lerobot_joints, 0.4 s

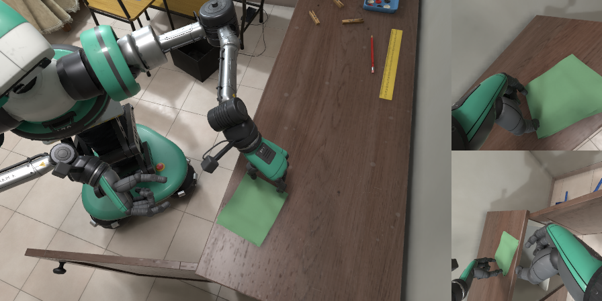R joints 132 17 -101 120 38 -56 -160, 508 199 882, 24 95 -18, 78 -30 -55, 26, tips 15 18 124, 15 75 125, 6 44 74, -10 40 66, -21 39 59. L joints -3 98 35 112 67 -76 62, 573 434 824, 1 0 -100, -84 -55 0, 36, tips 15 -12 125, 15 -82 126, 7 -44 75, -10 -40 66, -21 -39 60. Torso joints 62. Camera 780 285 1454, -46 14 -88, 42 90 -8
{"right_j1.pos": 132.3, "right_j2.pos": 16.5, "right_j3.pos": -101.4, "right_j4.pos": 119.8, "right_j5.pos": 37.7, "right_j6.pos": -56.0, "right_j7.pos": -160.2, "right_grip.pos": 27, "right_thumb_x.pos": 15.0, "right_thumb_y.pos": 18.4, "right_thumb_z.pos": 124.4, "right_index_x.pos": 15.1, "right_index_y.pos": 75.3, "right_index_z.pos": 125.3, "right_middle_x.pos": 6.4, "right_middle_y.pos": 43.5, "right_middle_z.pos": 74.1, "right_ring_x.pos": -9.5, "right_ring_y.pos": 40.5, "right_ring_z.pos": 66.2, "right_little_x.pos": -20.9, "right_little_y.pos": 39.3, "right_little_z.pos": 59.4, "left_j1.pos": -3.4, "left_j2.pos": 98.0, "left_j3.pos": 35.2, "left_j4.pos": 111.8, "left_j5.pos": 67.1, "left_j6.pos": -75.8, "left_j7.pos": 62.4, "left_grip.pos": 38, "left_thumb_x.pos": 14.8, "left_thumb_y.pos": -11.6, "left_thumb_z.pos": 124.5, "left_index_x.pos": 14.7, "left_index_y.pos": -82.0, "left_index_z.pos": 125.6, "left_middle_x.pos": 6.5, "left_middle_y.pos": -43.6, "left_middle_z.pos": 74.7, "left_ring_x.pos": -9.9, "left_ring_y.pos": -40.0, "left_ring_z.pos": 65.9, "left_little_x.pos": -21.3, "left_little_y.pos": -39.3, "left_little_z.pos": 59.5, "t1.pos": 62.4}

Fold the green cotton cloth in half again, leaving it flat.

{"right_j1.pos": 132.3, "right_j2.pos": 16.5, "right_j3.pos": -101.4, "right_j4.pos": 119.8, "right_j5.pos": 37.7, "right_j6.pos": -56.0, "right_j7.pos": -160.2, "right_grip.pos": 27, "right_thumb_x.pos": 15.1, "right_thumb_y.pos": 18.4, "right_thumb_z.pos": 124.4, "right_index_x.pos": 15.4, "right_index_y.pos": 75.4, "right_index_z.pos": 125.3, "right_middle_x.pos": 6.3, "right_middle_y.pos": 43.5, "right_middle_z.pos": 73.8, "right_ring_x.pos": -9.6, "right_ring_y.pos": 40.6, "right_ring_z.pos": 66.2, "right_little_x.pos": -21.5, "right_little_y.pos": 39.2, "right_little_z.pos": 59.0, "left_j1.pos": -1.2, "left_j2.pos": 99.5, "left_j3.pos": 36.6, "left_j4.pos": 110.5, "left_j5.pos": 70.1, "left_j6.pos": -78.2, "left_j7.pos": 60.6, "left_grip.pos": 38, "left_thumb_x.pos": 14.9, "left_thumb_y.pos": -11.5, "left_thumb_z.pos": 124.5, "left_index_x.pos": 14.7, "left_index_y.pos": -82.1, "left_index_z.pos": 125.6, "left_middle_x.pos": 6.5, "left_middle_y.pos": -43.5, "left_middle_z.pos": 74.7, "left_ring_x.pos": -10.3, "left_ring_y.pos": -40.3, "left_ring_z.pos": 65.4, "left_little_x.pos": -21.0, "left_little_y.pos": -39.3, "left_little_z.pos": 59.5, "t1.pos": 62.4}
